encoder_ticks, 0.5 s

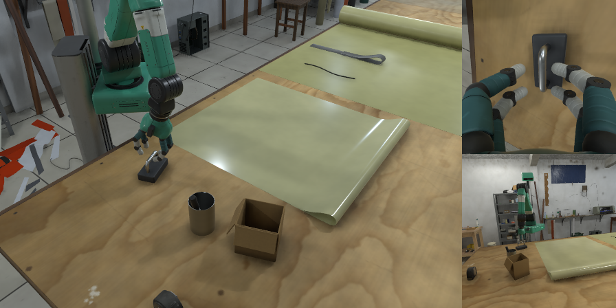R joints 63 34 128 -20 34 -21, 160 -302 88, -28 13 -95, 87 -38 -31, 34, tips 18 -25 146, 18 25 147, -18 25 147, -18 -25 147. Torso joints 930. Camera 298 -1273 798, 10 79 -60, 99 -12 1
2764,2432,3510,1817,2430,1812,34,18,-25,146,18,25,147,-18,25,147,-18,-25,147,930

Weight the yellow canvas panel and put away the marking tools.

2770,2488,3527,1765,2361,1865,34,18,-25,146,18,24,146,-18,25,147,-18,-26,147,930
